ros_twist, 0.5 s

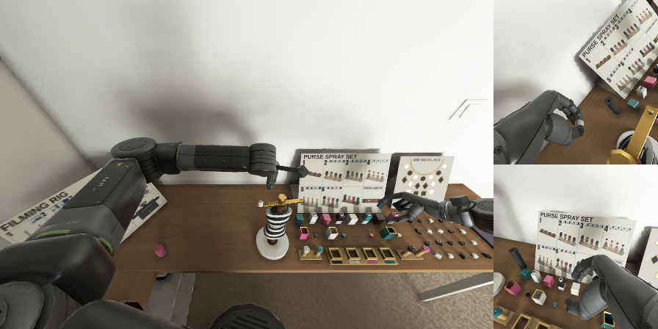R 530 -386 963, -14 56 -82, 97 24 0, 41, tips 14 19 124, 24 75 125, 6 74 125, -10 41 66, -22 40 59. L 487 44 1038, 0 0 -100, -100 6 0, 7, tips 15 -35 124, 24 -58 126, 6 -56 125, -10 -42 56, -22 -42 51. Base. Head 15 42. Camera 74 20 1495, 72 20 -66, 26 -97 0

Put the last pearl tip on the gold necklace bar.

right_twist: {linear: {x: 0.000, y: -0.001, z: 0.000}, angular: {x: 0.00, y: 0.00, z: 0.00}}
right_gripper: {position: 0.041}
right_thumb: {thumb_x: 0.000, thumb_y: 0.000, thumb_z: 0.000}
right_index: {index_x: 0.000, index_y: 0.000, index_z: 0.000}
right_middle: {middle_x: 0.000, middle_y: 0.000, middle_z: 0.000}
right_ring: {ring_x: 0.000, ring_y: 0.000, ring_z: 0.000}
right_little: {little_x: 0.000, little_y: 0.000, little_z: 0.000}
left_twist: {linear: {x: -0.083, y: -0.157, z: 0.080}, angular: {x: 0.00, y: 0.00, z: -0.11}}
left_gripper: {position: 0.000}
left_thumb: {thumb_x: 0.000, thumb_y: 0.000, thumb_z: 0.000}
left_index: {index_x: 0.000, index_y: 0.002, index_z: -0.001}
left_middle: {middle_x: 0.000, middle_y: 0.000, middle_z: 0.000}
left_ring: {ring_x: 0.000, ring_y: 0.000, ring_z: 0.000}
left_little: {little_x: 0.000, little_y: 0.000, little_z: 0.000}
cmd_vel: {linear: {x: 0.000, y: 0.000}, angular: {z: 0.000}}
head: {pan: 0.00, tilt: 0.00}
